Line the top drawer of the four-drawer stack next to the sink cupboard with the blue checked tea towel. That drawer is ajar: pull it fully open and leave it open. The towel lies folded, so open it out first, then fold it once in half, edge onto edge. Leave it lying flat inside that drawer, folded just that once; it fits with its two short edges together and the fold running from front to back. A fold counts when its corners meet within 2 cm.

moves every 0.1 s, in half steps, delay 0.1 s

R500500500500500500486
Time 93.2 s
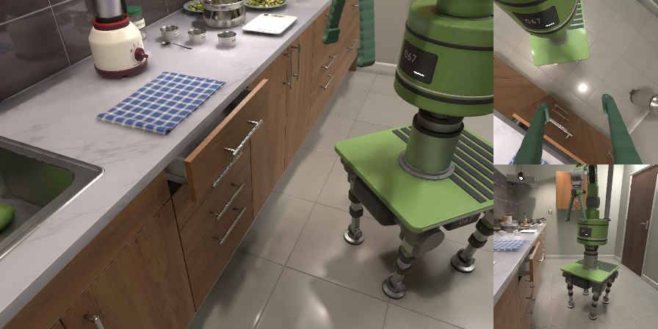C538 R559596478500600500533500406140e621451517

R481514509503492503500
R453536523509482508472
R434550532514474513500
R428552534516472514460
R428550534515472515465
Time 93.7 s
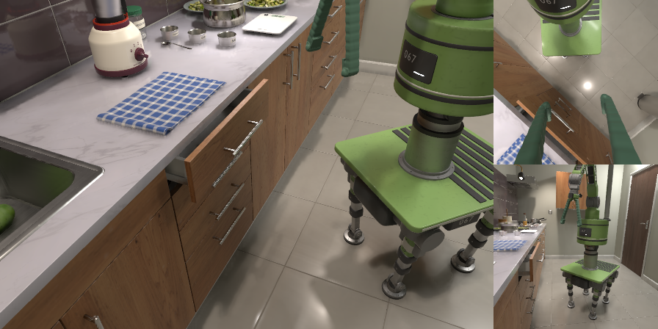C538 R549604483494600507547509412129e615454514

R428552534515472515460
R428552534515470515500
R429552532514470517464
R427554531514472517500
R427556527514472517469
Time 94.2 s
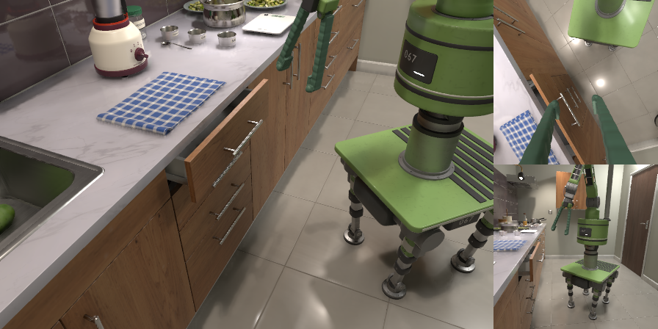C538 R529618492479596516566526430084e602463509

R428562519514472517500
R431568509515472515477
R435574493513474515500
R441578481511478514488
R450578469510480513500
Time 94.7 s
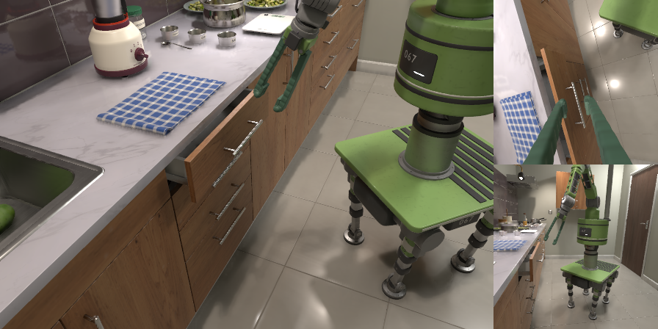C538 R511637495463591521577542452046e587477502

R453578462508482512500
R463566471505488509500
R475544487502494505500
R486520498
hold
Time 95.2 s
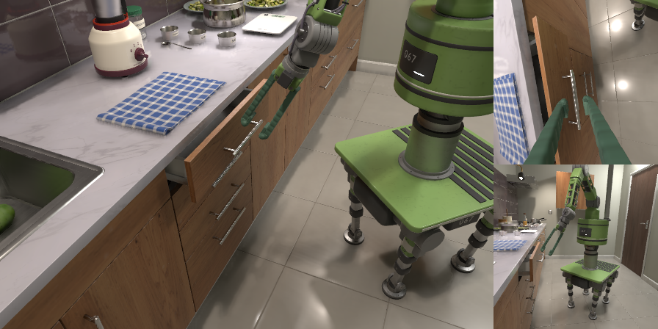C538 R502654489456587522578550463041e576495493

R498502499
hold
hold
R489520504
R476554509
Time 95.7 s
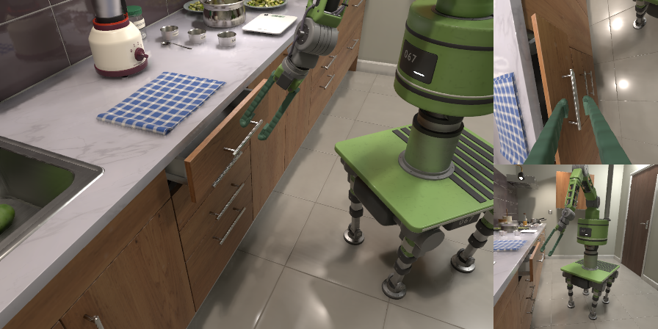C538 R501654489455587521578550463041e576496493

R469564511
R474550510
R486526507
R494512504499500502460
hold
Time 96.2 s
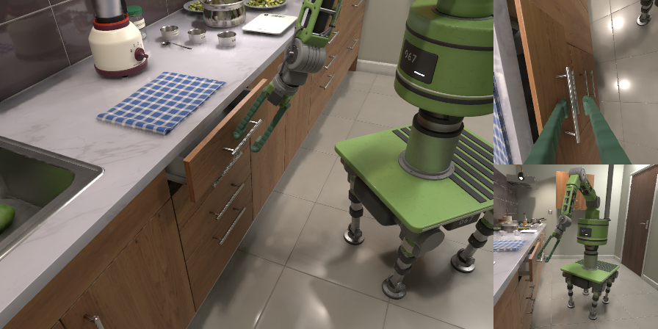C538 R496667491455587522578550463040e569508493

hold
R497500501
hold
hold
hold
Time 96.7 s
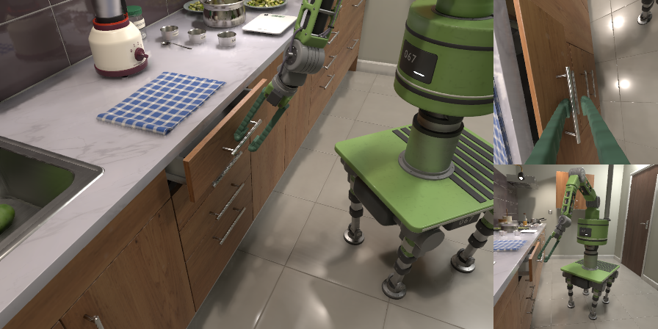C538 R495667491455587521578550462024e569508493

hold
hold
hold
hold
hold
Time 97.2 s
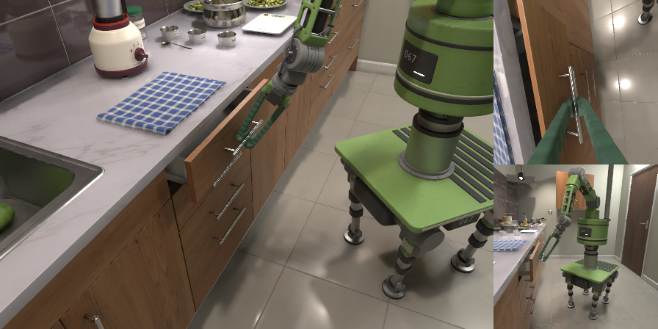C538 R495666491454586521578550463007e569508493

R508506497
R522506490
R544506480
R572506466
R588506458
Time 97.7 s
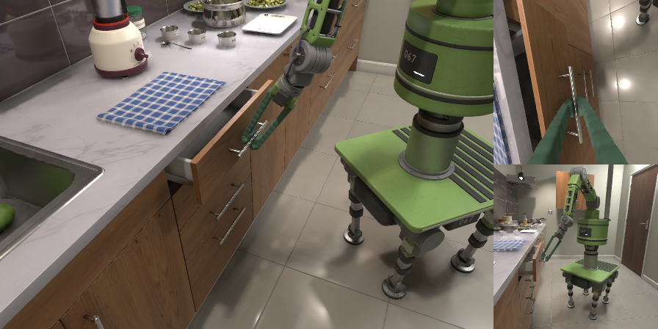C538 R500666489454586521578551463007e571507491

R597506453
R596506455
R599506454
R596506455
R596506455
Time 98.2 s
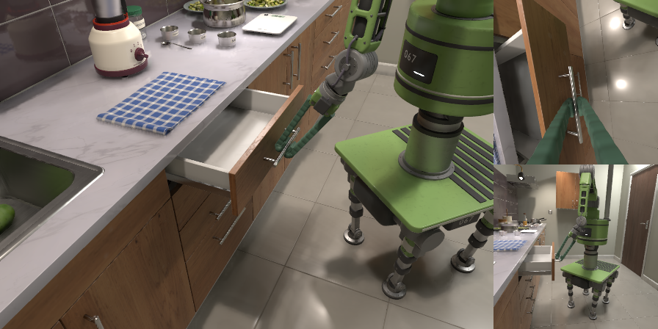C538 R525666477454586521577551463007e582503478

R596506455
R598506456
R598506456
R596506455
R596506455
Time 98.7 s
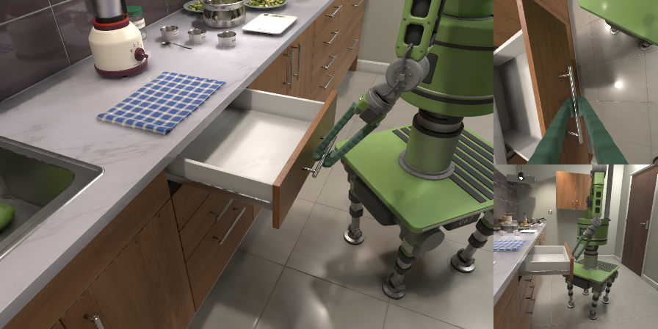C538 R550666465454586522577551463007e598501464

R596506455
R596506455
R594506456
R588506460
R566506470
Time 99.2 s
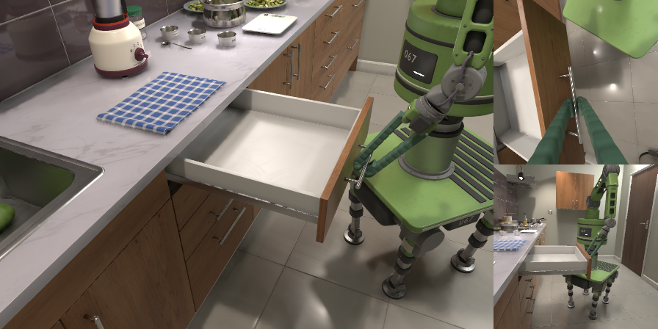C538 R575666453454586522578551463007e618500453

R546506481
R532506486
R532506488
R522506490
hold
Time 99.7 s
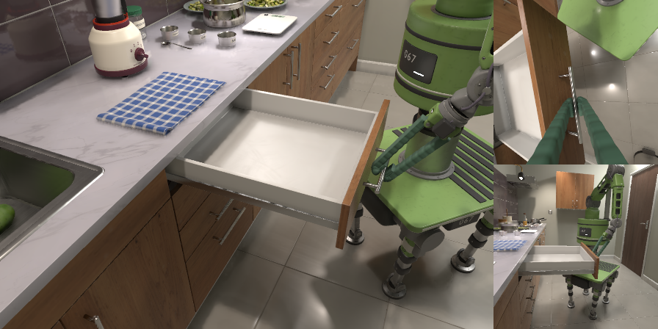C538 R584666449454586522578551463007e628501449

hold
R513506495499500497528
R504506500
R502506501
R504498500
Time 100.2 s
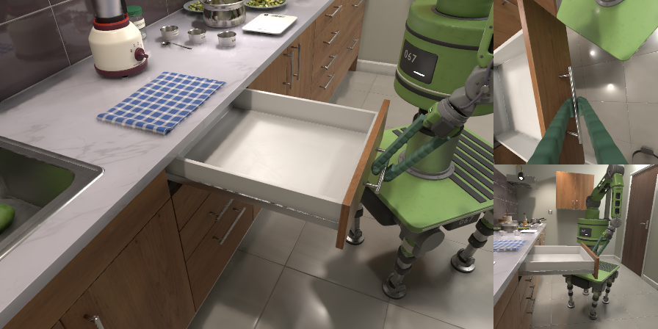C538 R584666449455587522578550463007e627500449

R521464492
R533424484
R520400494
R493398512
R470402524
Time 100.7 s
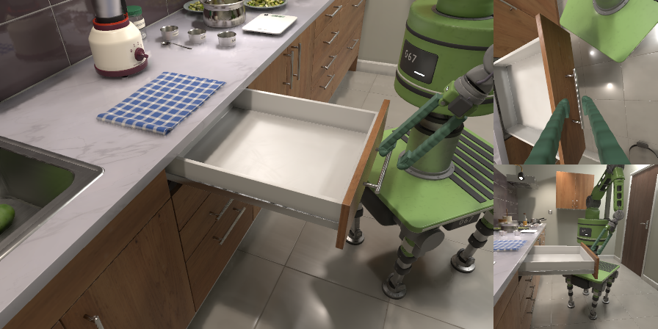C538 R588650447455587521578550463035e632488455

R458408532500504500500
R441422540498512499500
R427438547496520498500
R417456549493526497500
R414470552490532498500
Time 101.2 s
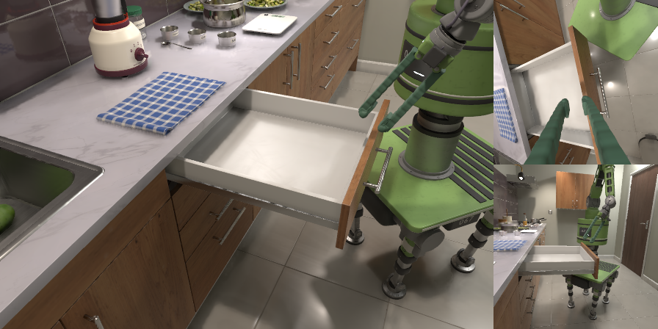C538 R573628458459589522575546453035e626469475

R412484551490534498500
R415492550490536498500
R416494548490536498500
R416494548490534498500
R415494550487534499500
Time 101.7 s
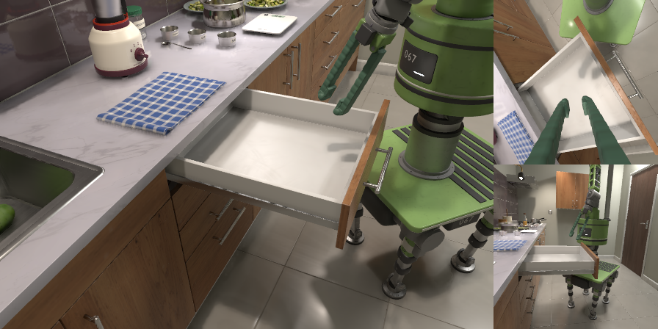C538 R550625471471593524557537426035e611467489

R415494550487534499503
R417494549488534497500
R416496548490534498500
R416496548490536498500
R416494548487536499500
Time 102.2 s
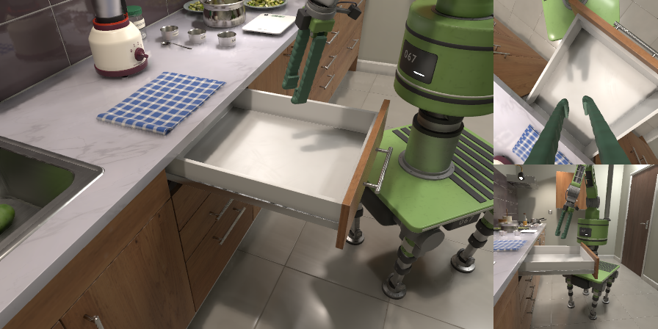C538 R526624485482596521530526408038e596470500

R415494550487534499500
R415496550488534497500
R416496548488534497500
R416496548490534498500
R416494548489534500500
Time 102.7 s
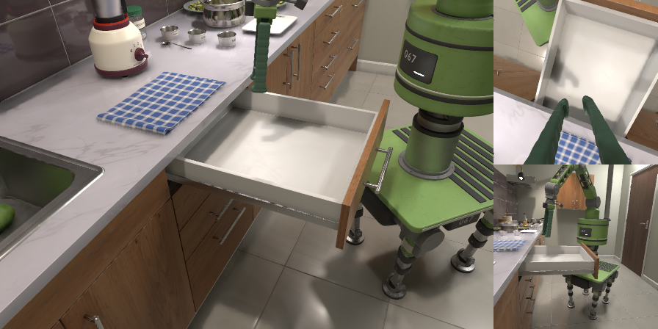C538 R503622498493599514499514401038e582478511

R416496548487534499500
R415496550487534499500
R412498551488534497500
R411502553490532498500
R411506559491526500503
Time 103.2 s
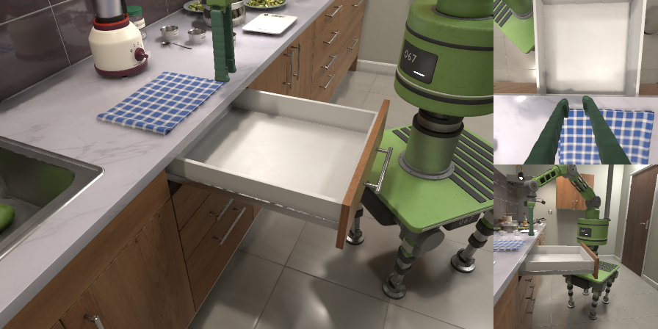C538 R480621511500600504467504406038e567493522

R413514564495516502500
R420522563497508501500
R440530548
R463532530500500504503
R484518512
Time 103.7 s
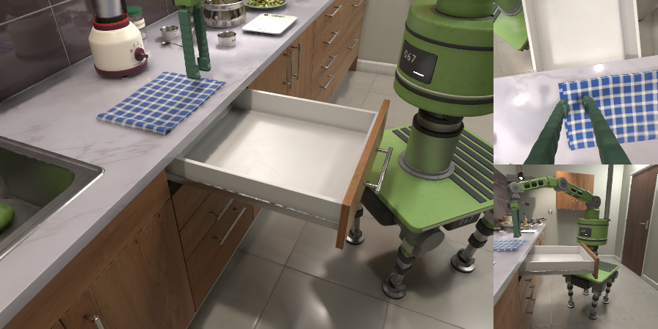C538 R460626526502600500457500410041e554521532

R495504502501500503500
R498500499
hold
hold
hold
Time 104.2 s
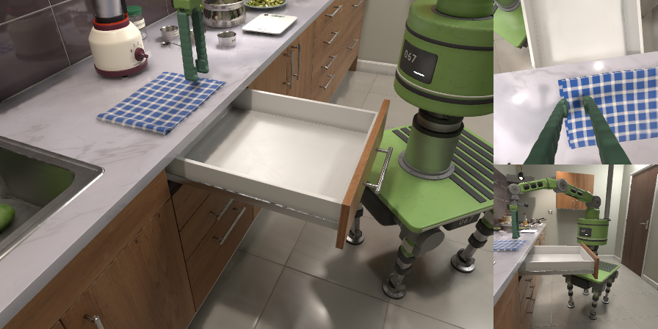C538 R459628527500600500457500410041e553524533

R499522502500500500494
R501542503
R501542503
R500526500
R500514500
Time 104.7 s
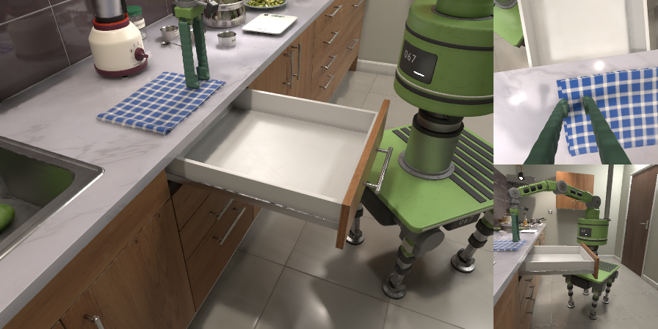C538 R459634528500600500457500410041e552527533

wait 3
R501516498
hold
hold
R501512498
R501508498497500501490
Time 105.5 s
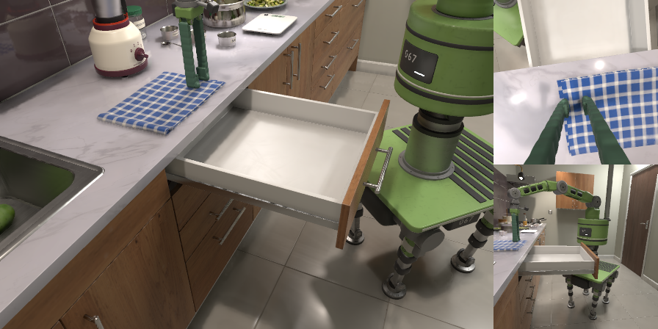C538 R459634528500600501457501410036e552528532

R501508498497500501490
R500508500498500499490
hold
R501508498500500500490
R501508498499500502490
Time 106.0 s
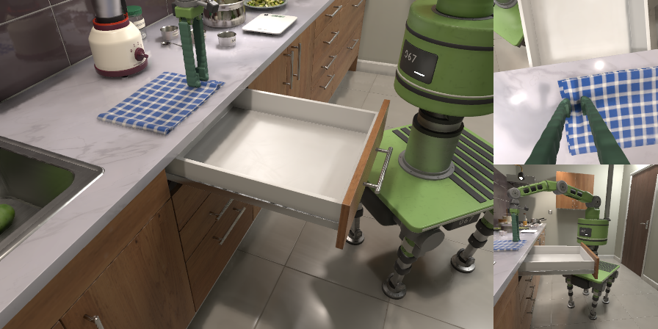C538 R459634528500600501457501410026e552528533

R499508497497500501490
R499508497498500499491
R501508498500500500493
hold
hold
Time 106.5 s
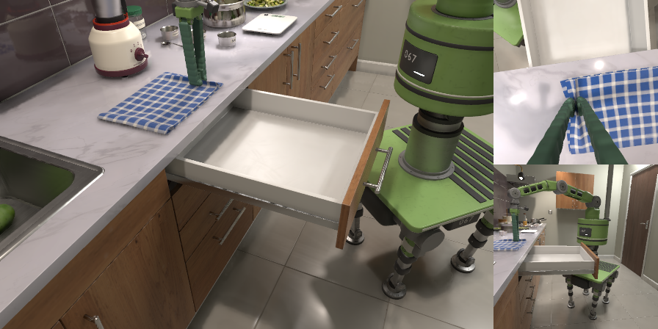C538 R459634528500600501457500410004e552527533

R501508498498498499495
hold
hold
hold
hold
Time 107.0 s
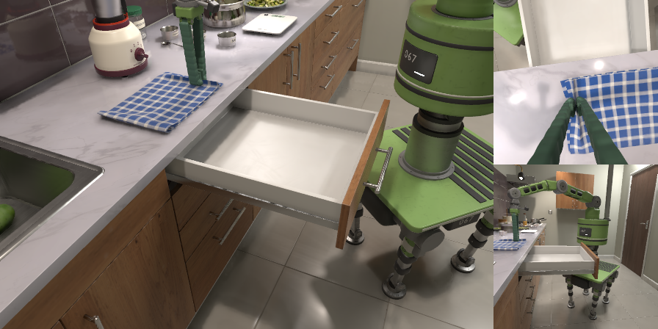C538 R459634528500600500457500410002e552526533

hold
hold
R498484490499500502500
R493460482500496504500
R486438468501488513500
R483430455501482522500
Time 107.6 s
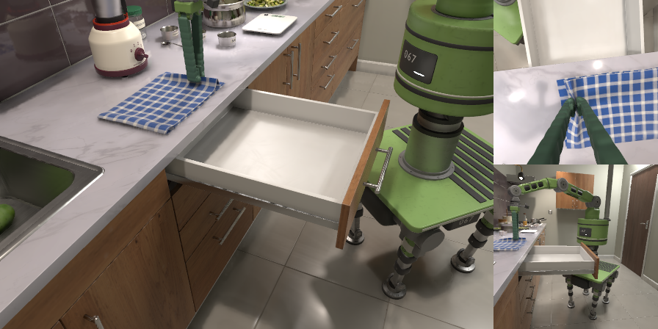C538 R458628525497600500460499409002e553523532

R480426450503478528500
R481434453501480527500
R488460473500488515500
hold
R498500499499498502500
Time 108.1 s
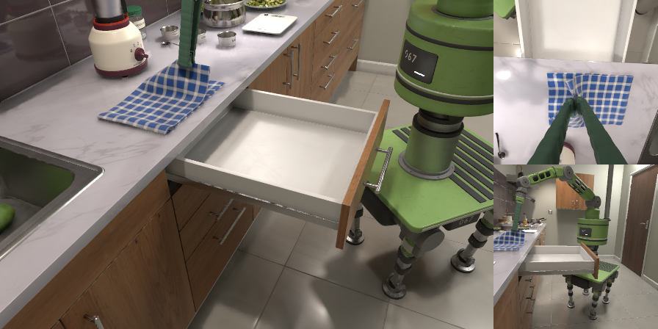C538 R454613515477597500475494403002e562500527

hold
hold
R500502500
hold
hold
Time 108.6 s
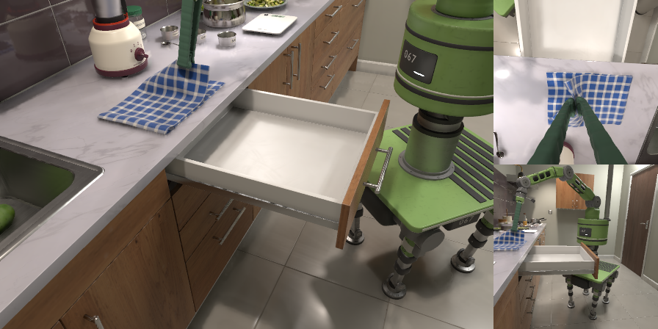C538 R454613515477597499475493403002e563499527

hold
hold
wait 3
R485474478500492511500
R471448457501482522500
R467434446503478528500
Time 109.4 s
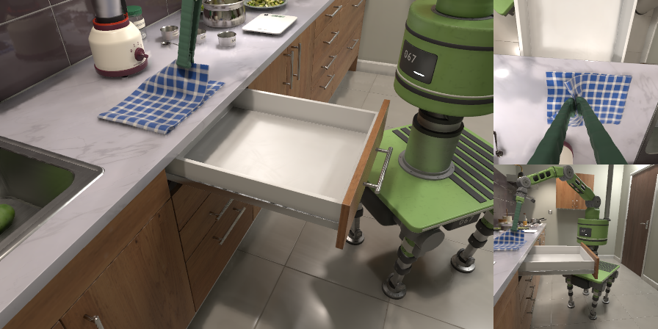C538 R453612513474597498478492403002e564498526

R467438446501478527500
R464440447501478529500
R465440445501478529500
R465444436501478529500
R463454429501478529500
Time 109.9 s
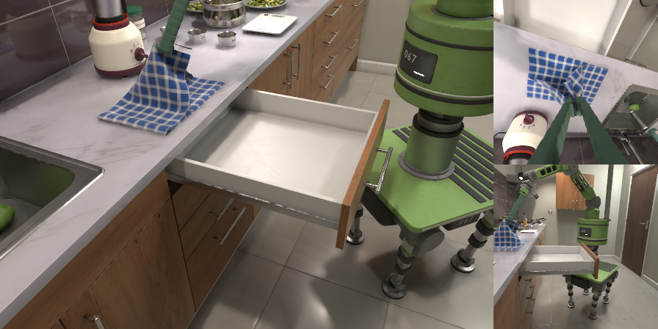C538 R444595498451587492500491400002e572486522

R464470419500480526500
R466484409500482524500
R468502403501484522500
R471516402500486520500
R473522403499486517500
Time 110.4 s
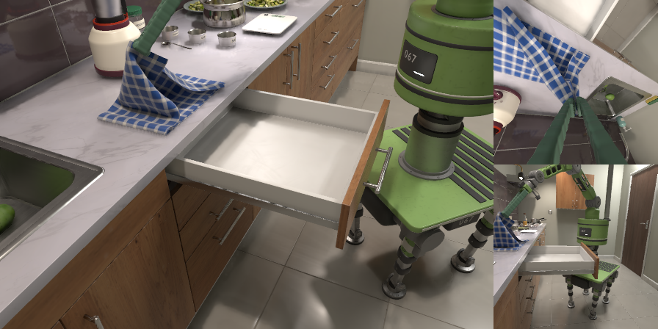C538 R434588475435574483520495402002e573488514

R474526405499488517500
R476534411500488515500
R477544413499490513500
R476558426499492513500
R478570440500494511500
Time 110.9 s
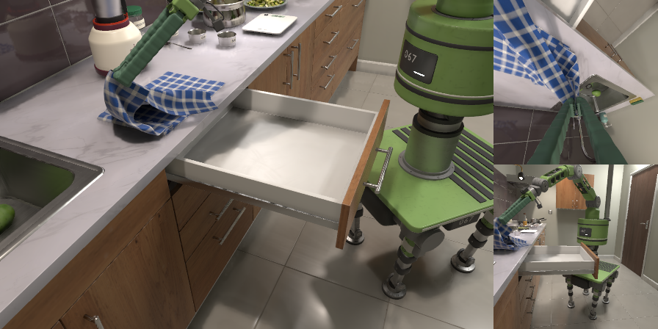C538 R427596450428565476530499405002e568502503

R481578454
R481584468498498504500
R482588477
R484588482
R488576488
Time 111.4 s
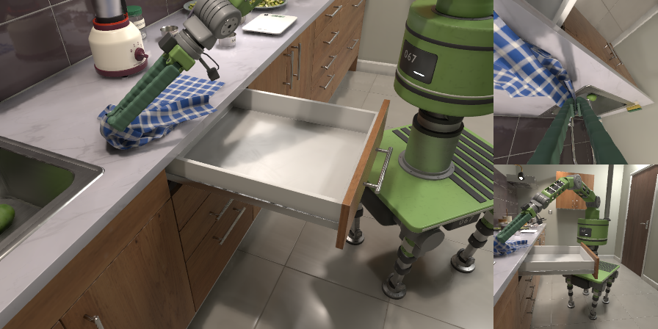C538 R423618438426562474533500406002e562523496

R493558495500500500538
R498532499
hold
hold
hold
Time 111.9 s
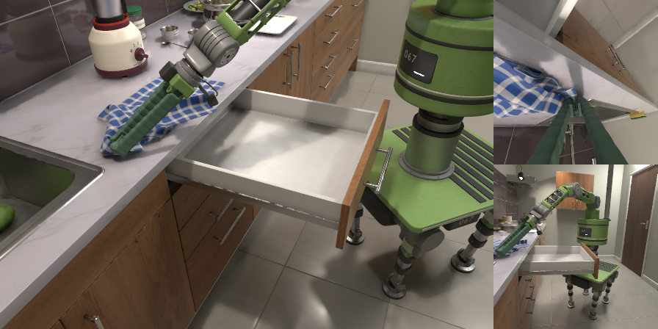C538 R421631436426562474533500406009e560536495

hold
hold
hold
R502496501
R513476506
